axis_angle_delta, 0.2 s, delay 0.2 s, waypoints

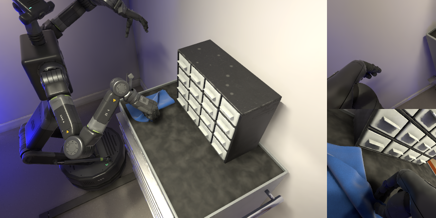R 376 -498 16, 4 -2 -100, 83 -56 4, 5, tips 15 34 124, 24 52 126, 6 55 125, -10 40 66, -22 39 59. L 500 -62 201, 0 0 -100, -100 0 0, 96, tips 15 12 123, 21 -106 124, 4 -106 125, -13 -107 122, -28 -104 102. Camera 162 -1134 796, 27 62 -74, 90 -44 -4

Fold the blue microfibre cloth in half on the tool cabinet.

right position: -0.3 0.3 -0.3; rotation: 0.42 0.90 -0.12 0.3; gripper: 0.0; thumb: 0.0 0.7 0.1; index: 0.0 -0.5 -0.1; middle: 0.0 -0.8 0.0; little: 0.0 0.0 0.0
left position: 0.0 0.0 0.0
